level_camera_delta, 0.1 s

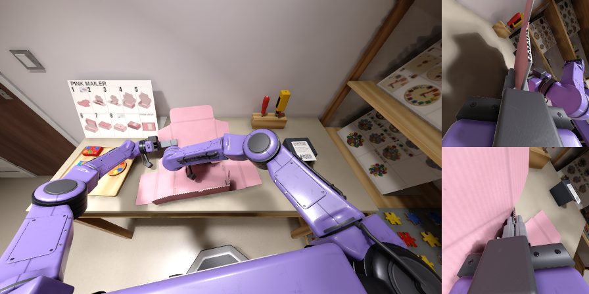R -33 559 433, 69 50 52, 70 -63 -33, 6. L -221 531 475, 98 0 21, 15 -71 -68, 7. Base. Camera 616, 0 77 64, 100 0 0

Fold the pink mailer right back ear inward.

R505496498497492513494 L501500500500500500494 B500500500
